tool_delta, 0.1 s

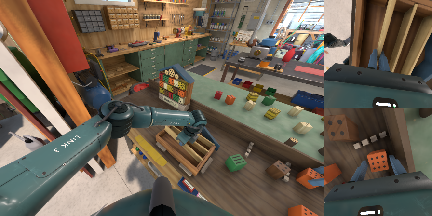R 644 526 181, -13 98 18, 81 0 59, 64. L 108 529 348, -15 98 14, 72 2 69, 7. Base. Head 0 40. Camera 587, 0 64 77, 100 0 0

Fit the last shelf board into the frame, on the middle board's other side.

R500501502500500500500 L499500508500499500493 B500500500
